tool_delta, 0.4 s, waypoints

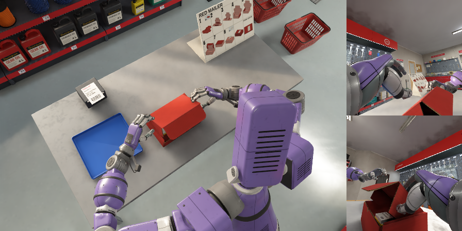R 182 1098 599, -79 43 -44, -56 -79 24, 46, tips 15 16 125, 21 77 126, 4 78 125, -12 78 122. L -37 994 431, 65 43 63, 7 79 -61, 47, tips 15 -16 124, 21 -77 126, 4 -78 126, -12 -79 122. Base. Camera 1235, 5 90 43, 100 -6 0

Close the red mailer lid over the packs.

R500500501500500500499t500500499i500499499m500500500 L517499520503491493499t500500500i500500500m500500499r500500500 B500500500
